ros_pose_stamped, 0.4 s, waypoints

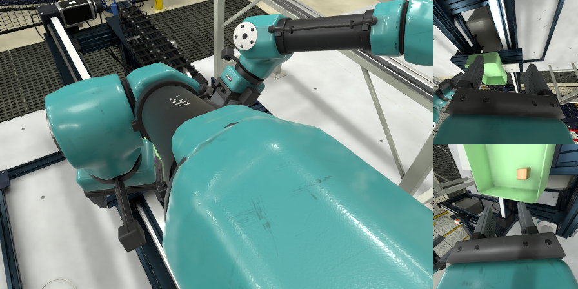R 813 -32 171, 20 52 -83, -4 -84 -54, 44. L 672 264 266, 20 -14 -97, 51 86 -2, 76. Camera 347 358 695, 54 -43 -72, -63 -78 0
right_pose: {position: {x: 0.8131, y: -0.0319, z: 0.1709}, orientation: {x: -0.955, y: 0.050, z: -0.093, w: 0.277}}
right_gripper: {position: 0.0443}
left_pose: {position: {x: 0.6718, y: 0.2645, z: 0.2664}, orientation: {x: 0.263, y: 0.957, z: -0.043, w: 0.115}}
left_gripper: {position: 0.0760}

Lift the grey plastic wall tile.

right_pose: {position: {x: 0.7827, y: -0.0596, z: 0.1965}, orientation: {x: -0.871, y: 0.030, z: -0.056, w: 0.487}}
left_pose: {position: {x: 0.7526, y: 0.2571, z: 0.2249}, orientation: {x: 0.445, y: 0.870, z: -0.011, w: 0.213}}
